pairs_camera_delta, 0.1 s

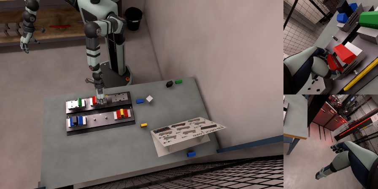R -739 -321 1128, -8 41 91, -56 73 -38, 81, tips 13 -10 103, 18 89 104, 3 90 105, -11 90 102. L -302 34 1230, -7 42 90, -17 -90 40, 50, tips 13 -9 105, 17 -71 105, 3 -72 105, -11 -64 103. Base. Camera 2129, 8 -41 -91

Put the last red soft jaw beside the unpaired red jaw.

R: position x=+0 y=+0 z=+0 | L: position x=+0 y=+0 z=+1 grip=-4 thumb thumb_x=+0 thumb_y=+1 thumb_z=+0 index index_x=+0 index_y=-1 index_z=+0 middle middle_x=+0 middle_y=-1 middle_z=+0 ring ring_x=+0 ring_y=-1 ring_z=+0 | base forward=+0 left=+0 turn_left=+0.0
